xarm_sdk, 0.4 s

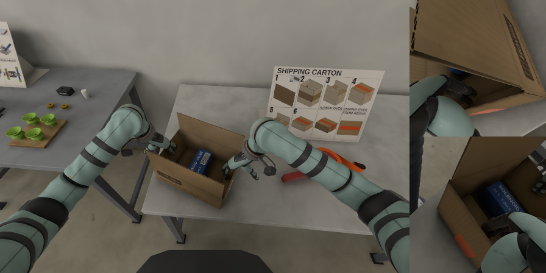R 390 -120 88, -14 -29 -95, 19 93 -31, 81, tips 13 -11 103, 18 87 105, 4 87 106. L 493 167 85, 15 29 -95, -14 95 27, 81, tips 13 11 103, 17 -89 104, 2 -86 105. Base. Head 0 45. Camera 123 0 619, 64 0 -77, 0 -100 0
right.set_servo_cartesian([390.1, -119.6, 88.1, -161.6, -4.6, 167.0])
right.set_gripper_position(850)
right.move_thumb(13.3, -10.7, 103.0)
right.move_index(18.2, 87.4, 104.5)
right.move_middle(3.8, 86.7, 105.7)
left.set_servo_cartesian([492.9, 166.6, 84.9, 164.2, 10.5, -174.8])
left.set_gripper_position(850)
left.move_thumb(12.7, 10.6, 103.2)
left.move_index(17.3, -89.5, 104.0)
left.move_middle(2.2, -86.2, 105.5)
base.move(0.0, 0.0, 0.0)
head.move(-0.1, 44.7)

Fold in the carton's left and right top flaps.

right.set_servo_cartesian([398.2, -103.2, 105.6, -177.7, -0.6, 167.9])
right.move_thumb(13.2, -10.8, 103.0)
right.move_index(18.7, 82.8, 105.8)
right.move_middle(3.8, 88.7, 104.8)
left.set_servo_cartesian([484.6, 151.0, 105.7, 177.0, 2.1, -173.2])
left.move_thumb(12.7, 10.9, 103.5)
left.move_index(17.9, -89.5, 104.4)
left.move_middle(1.2, -82.5, 106.1)
base.move(0.0, 0.1, 0.0)
